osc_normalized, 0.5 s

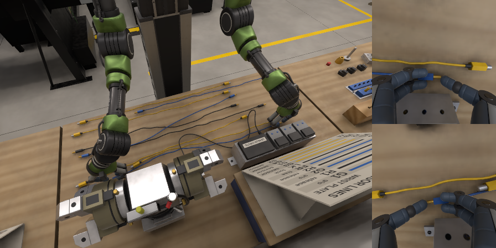R 469 -413 7, 6 -6 -100, 1 100 -6, 22, tips 0 -20 129, 12 19 131, -12 19 131. L 482 352 6, 6 6 -100, 1 100 6, 22, tips 0 20 129, 12 -19 131, -12 -19 130. Base. Camera 757 -206 691, -52 18 -84, 35 94 -1

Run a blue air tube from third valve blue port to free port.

[-0.053, 0.001, 0.008, 0.000, 0.000, 0.000, 0.64, 0.000, 0.000, 0.000, 0.000, 0.000, 0.000, 0.000, -0.003, -0.009, -0.074, -0.001, 0.008, 0.000, 0.000, 0.000, 0.65, 0.000, 0.000, 0.000, 0.000, 0.000, 0.000, 0.000, 0.000, 0.000, 0.000, 0.000, 0.000]
